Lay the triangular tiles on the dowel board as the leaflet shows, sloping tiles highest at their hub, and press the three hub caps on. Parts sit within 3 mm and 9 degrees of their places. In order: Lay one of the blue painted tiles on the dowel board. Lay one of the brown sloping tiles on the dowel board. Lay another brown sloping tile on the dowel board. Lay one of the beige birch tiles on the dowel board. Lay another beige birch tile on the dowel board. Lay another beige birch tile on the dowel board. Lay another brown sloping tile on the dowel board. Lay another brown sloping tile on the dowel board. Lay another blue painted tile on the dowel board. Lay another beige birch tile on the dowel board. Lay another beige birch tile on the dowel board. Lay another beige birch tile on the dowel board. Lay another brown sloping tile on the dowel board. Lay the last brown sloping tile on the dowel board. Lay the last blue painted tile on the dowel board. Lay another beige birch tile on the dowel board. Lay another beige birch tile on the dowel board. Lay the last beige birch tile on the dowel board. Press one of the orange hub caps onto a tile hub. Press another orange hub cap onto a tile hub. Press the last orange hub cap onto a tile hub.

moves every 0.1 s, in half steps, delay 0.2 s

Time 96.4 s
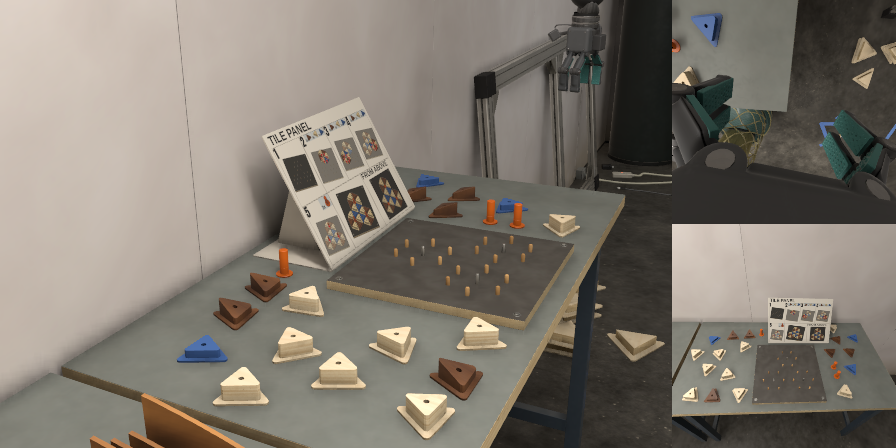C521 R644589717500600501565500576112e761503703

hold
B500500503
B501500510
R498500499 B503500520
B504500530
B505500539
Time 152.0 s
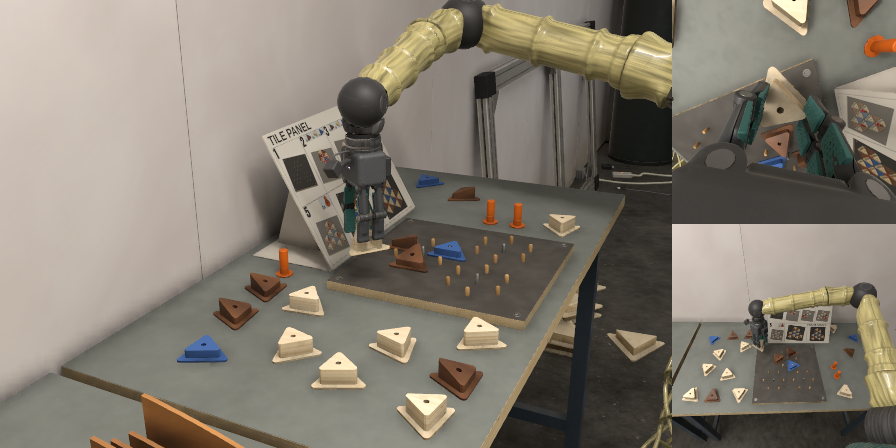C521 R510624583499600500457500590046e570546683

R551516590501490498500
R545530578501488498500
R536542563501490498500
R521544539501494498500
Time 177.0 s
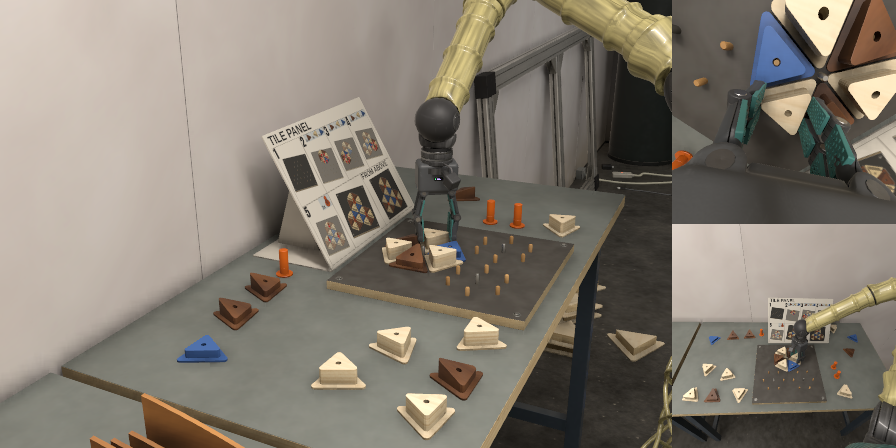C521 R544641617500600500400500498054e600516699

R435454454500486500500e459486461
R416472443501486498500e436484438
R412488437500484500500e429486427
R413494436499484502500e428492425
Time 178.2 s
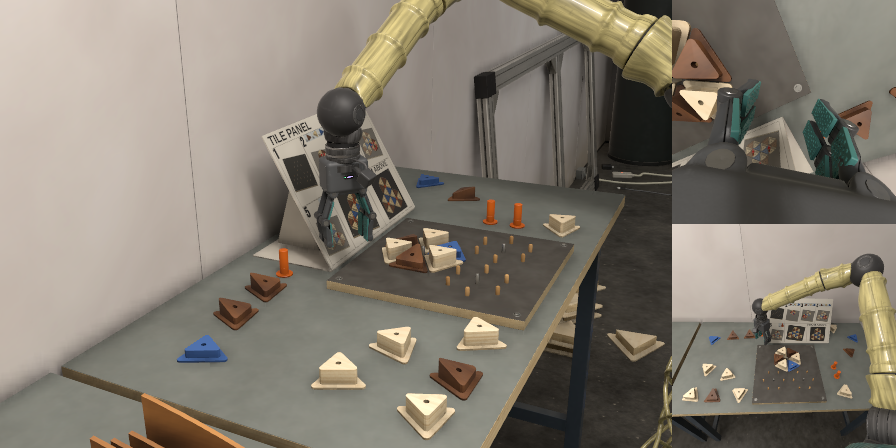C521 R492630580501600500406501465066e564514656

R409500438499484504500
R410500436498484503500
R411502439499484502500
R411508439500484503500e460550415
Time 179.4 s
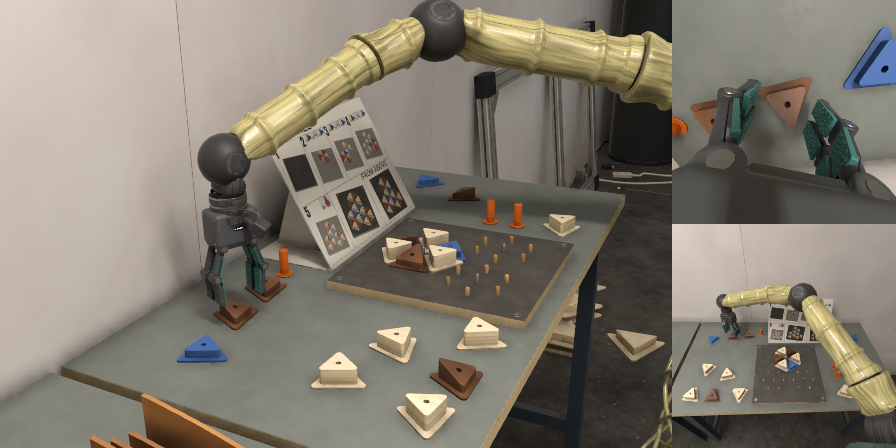C521 R449641549501600500419500441066e543542612

hold
hold
hold
R502498501
R502498501
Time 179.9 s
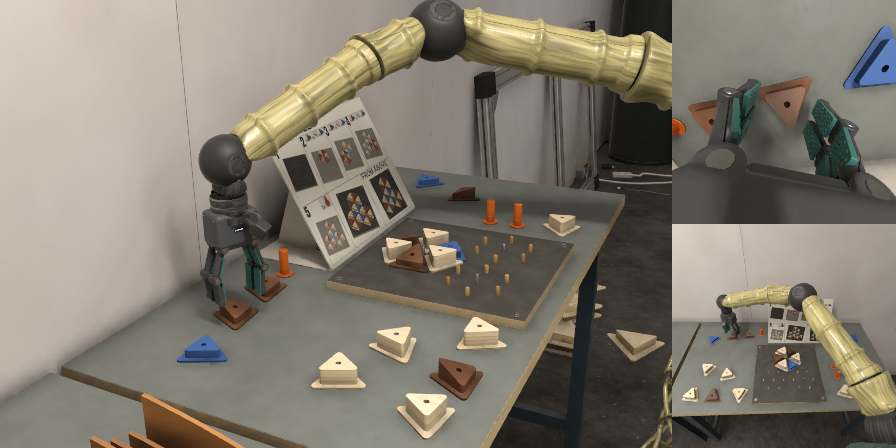C521 R449641549500600500419500441066e543542612

hold
hold
R500516500
R501530498
R501536498
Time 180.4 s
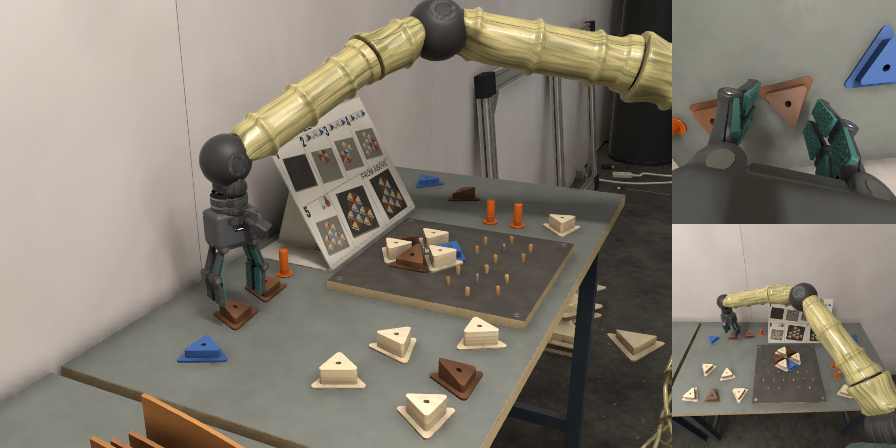C521 R449641550500600500419500441066e543542612

R501530498
R503520500
R502508501
R500502500
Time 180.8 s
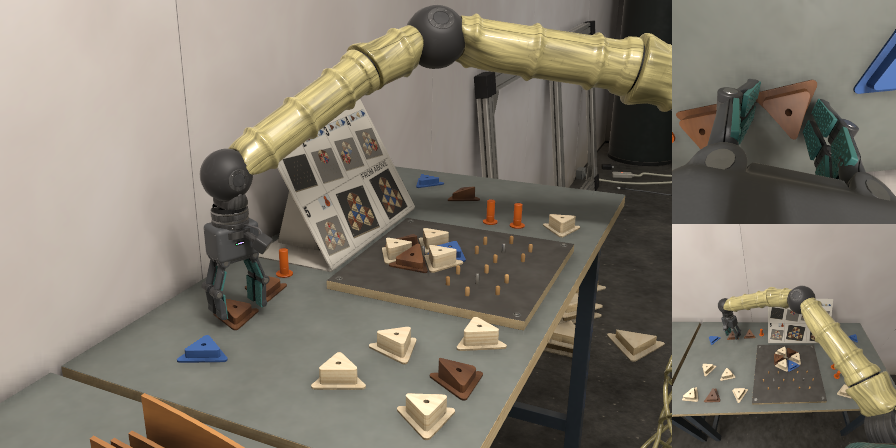C521 R449649549500600500419500441066e542546611

hold
R501500498500500500468
hold
hold
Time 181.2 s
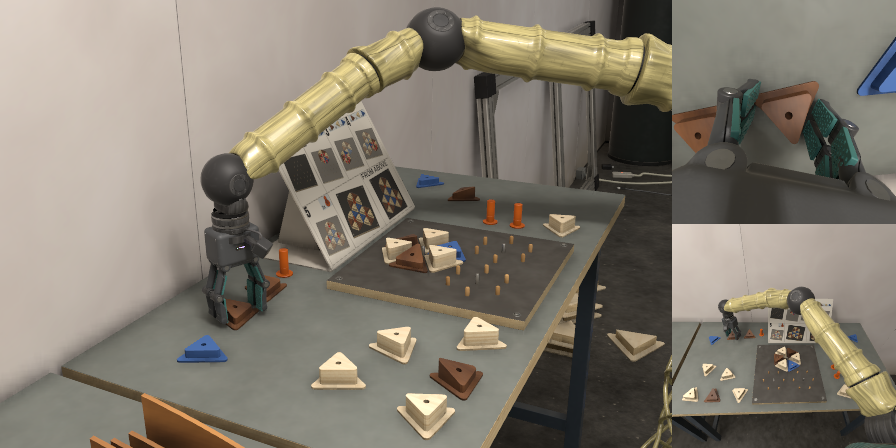C521 R449649549500600500419500441066e542546611

hold
hold
hold
hold
hold
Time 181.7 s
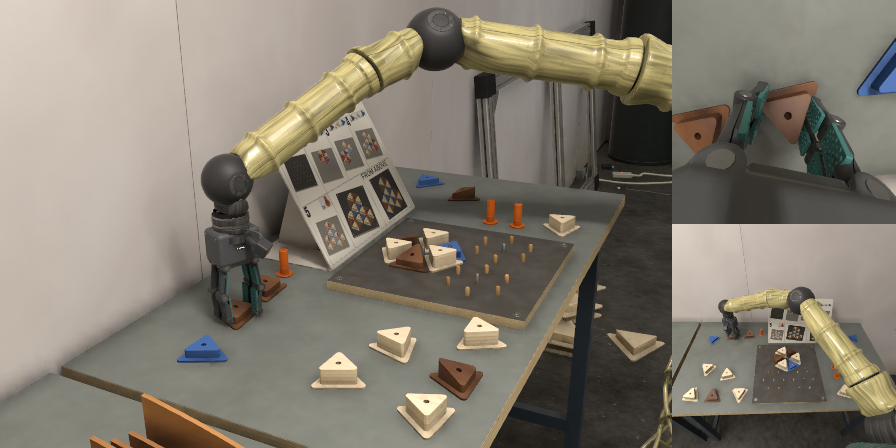C521 R449650549500600500419500441046e542546611

hold
hold
R501500498
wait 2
R503476500500506500500
R506452499500514500500
R520428499500524500500e512450521
R536422501500532500500e520434531
R557430503500536500500e524426539
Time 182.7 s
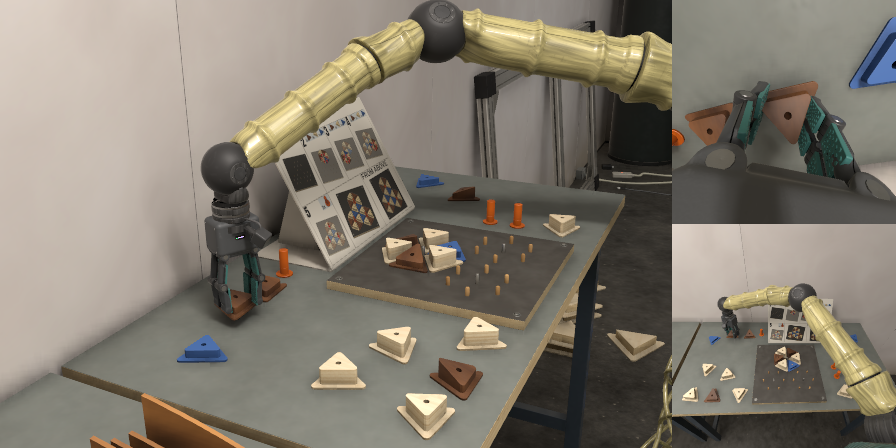C521 R451641549500600500414499450046e544539613

R575446504501538498500e529426542
R587466505501538498500
R590480505500538497500
R594490506500538497500
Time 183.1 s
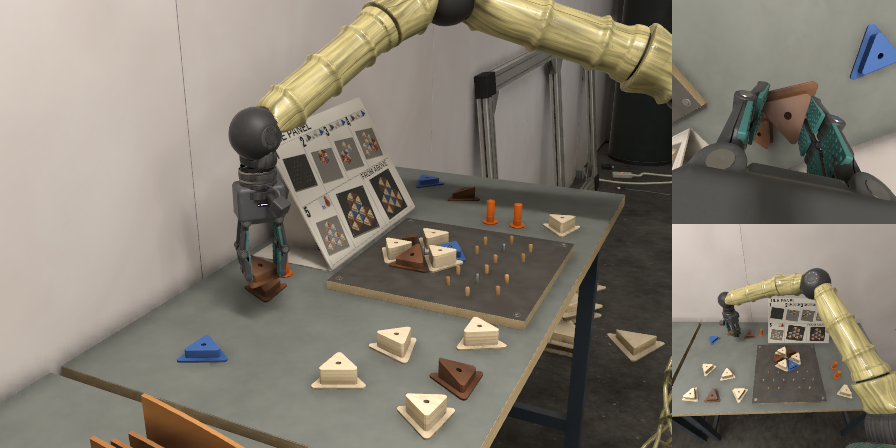C521 R468629551498600500402498479046e550522622

R594496506501538498500e530446526
R596498507501538498500e529450521
R594498506500538497500e530448516
R595498504500538497500e532448510
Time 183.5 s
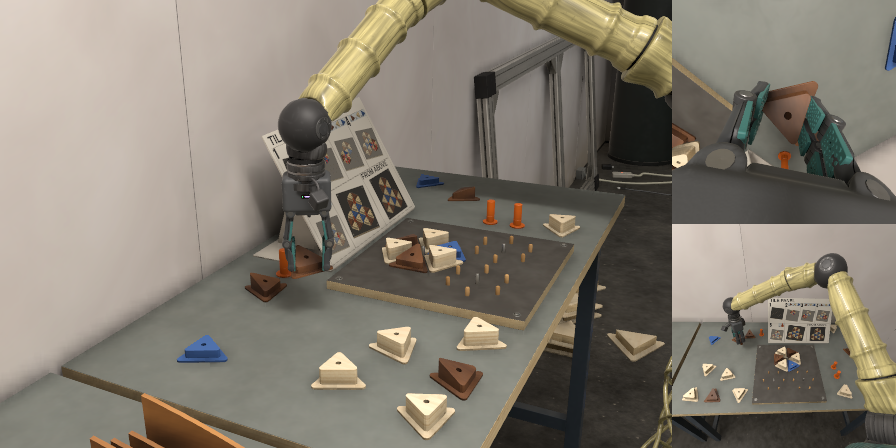C521 R489628552499600500400499509046e557509629

R595500504501538498500e534448504
R597500505501538498500e534448500
R594498506501538498500e535448496
R594498506501538498500
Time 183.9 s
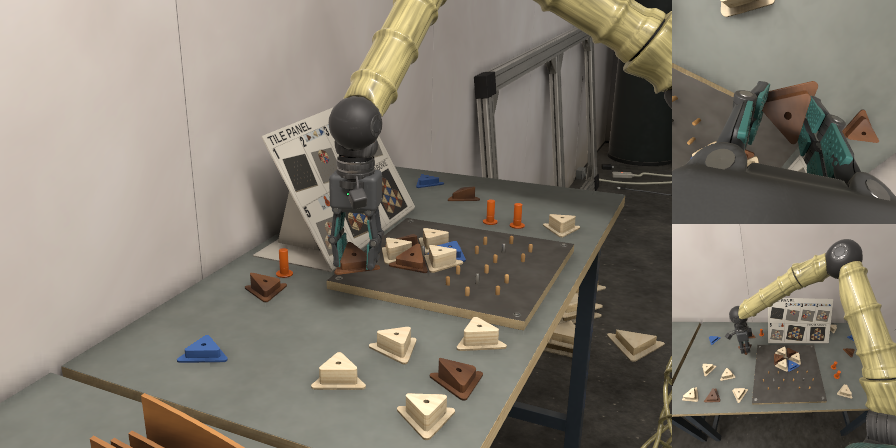C521 R507628553499600500406499534046e565497630

R594498506500538497500
R594500506500538497500
R594502506501538498500e535450471
R594508506501538498500
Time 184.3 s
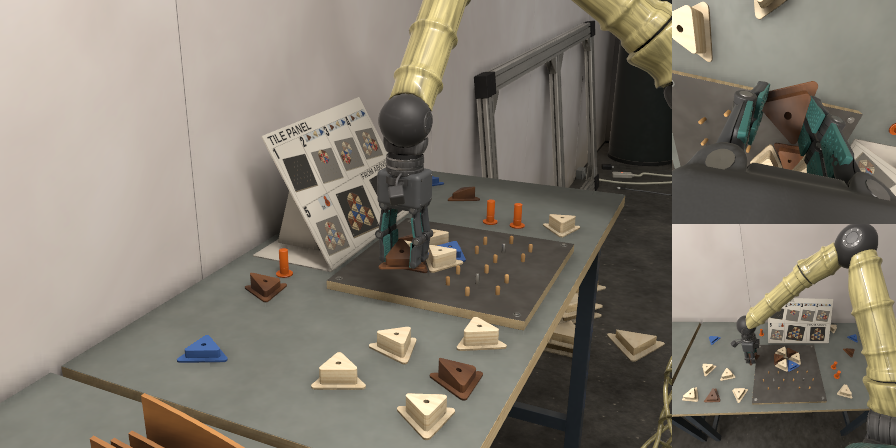C521 R528628555499600499420500560046e574485626

R590516505501538498500
R577528506501534498500
R561538504501530498500
R538540502501520498500e496502450
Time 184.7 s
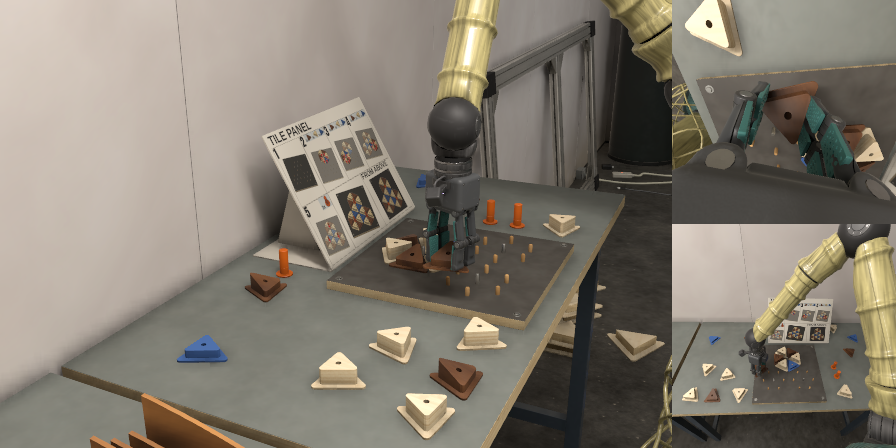C521 R547632556499600500440499580046e581475615

R517536500e488512469
R504520501498502499500e490508486
R502504501e498500496
hold
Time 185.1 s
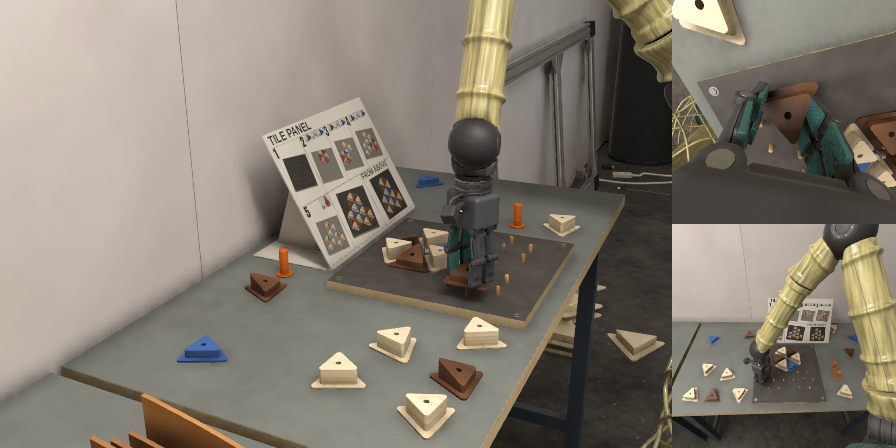C521 R552639557500600500448500585046e579476606

hold
R500504497
R497510498
R498514499
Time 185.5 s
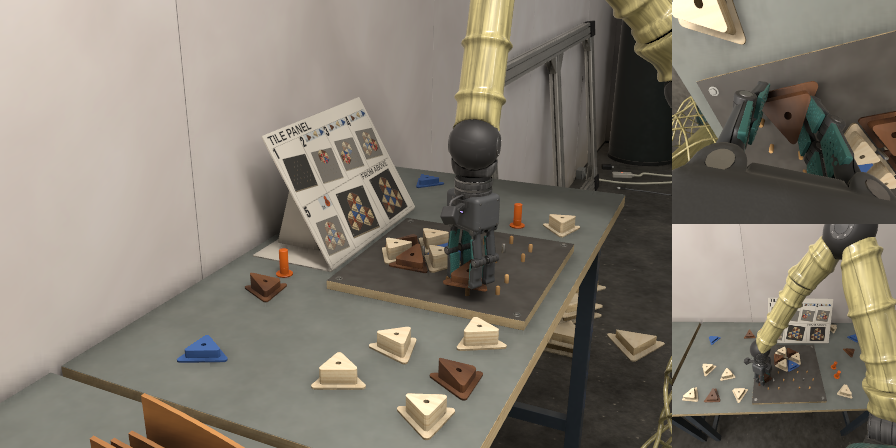C521 R552639556500600500447500585046e579476606

R500516500
R500516500
R501516498
R501516498e492510487
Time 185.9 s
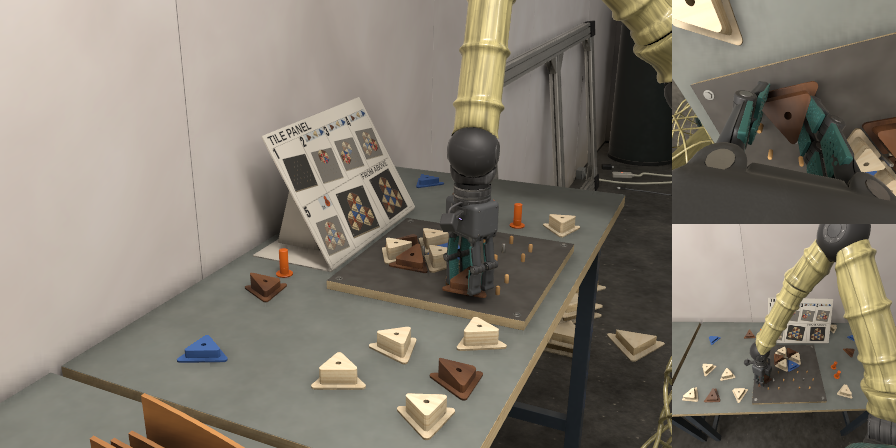C521 R552643556500600500447500585046e577478603

R501514498e491508491
Re493506495
hold
hold
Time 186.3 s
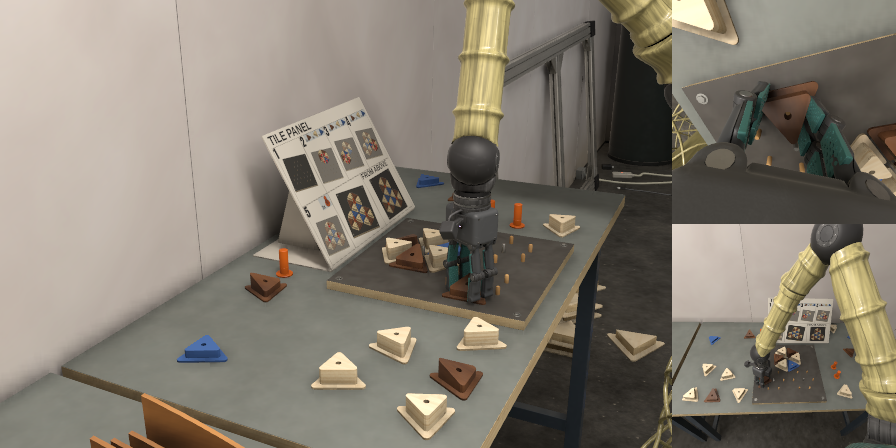C521 R552646556500600500447500585046e576479600

R501502498500500500510
R501502498500500500508
hold
hold
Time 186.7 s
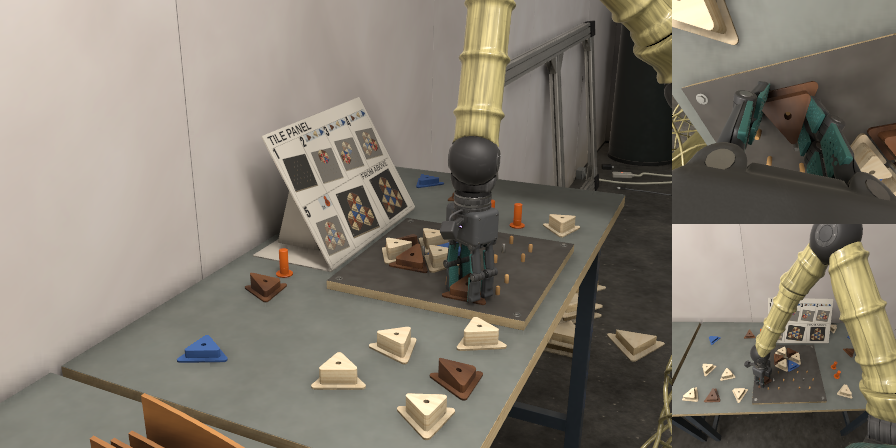C521 R552646556499600500447500585053e576479600

hold
hold
hold
R500474500
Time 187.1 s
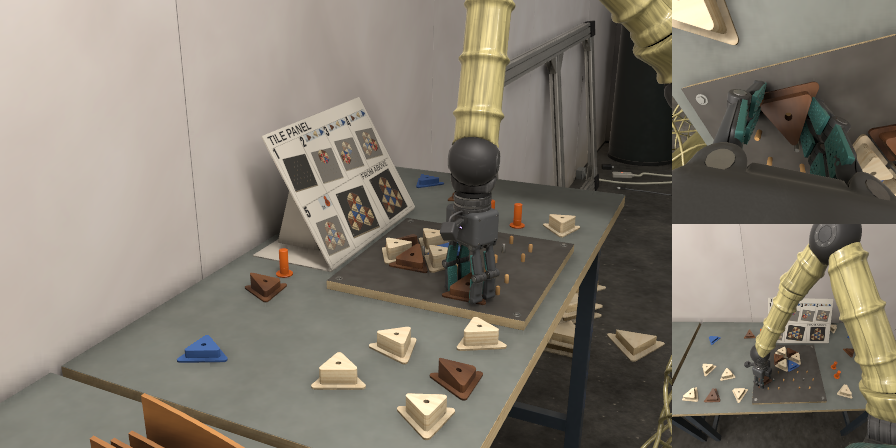C521 R552646556500600500447500585054e576479600

R498448496
R494434471500492500500e522480548
R487436439500482500512
R478456413501478498500
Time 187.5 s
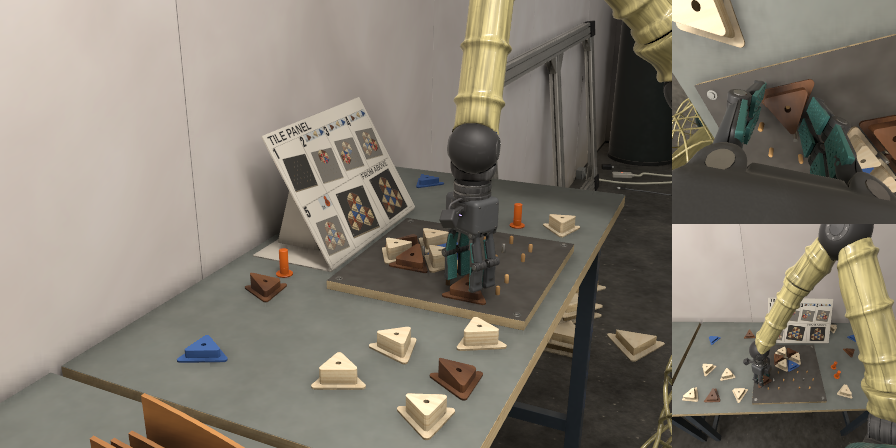C521 R551636554499600500445500584054e580475607

R474478398501476498500
R473494393500476500500
R475500394499478502500e467536450
R475500394497478500500e466540451
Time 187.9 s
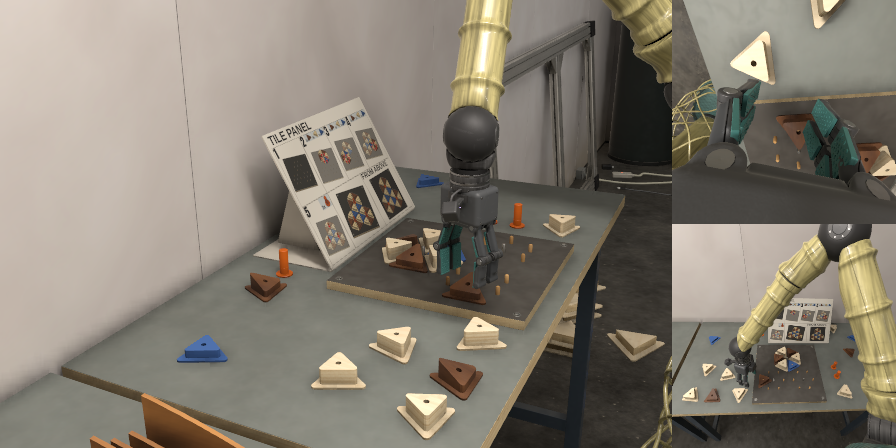C521 R546630533500600501431499573066e577479601

R475502394498476499500e469540444
R475508394500476500500e471544438
R477516395499478502500e470548435
R479530409497480500500
